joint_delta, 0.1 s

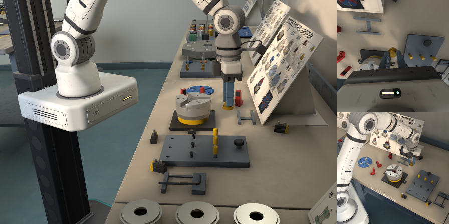R joints -9 31 103 0 46 -28, 584 86 102, 0 0 -100, 60 -80 0, 21. Torso joints 524. Base. Camera 981 -771 468, -53 75 -39, 83 56 -5

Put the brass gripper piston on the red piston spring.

R482428581500492518496 B500500500
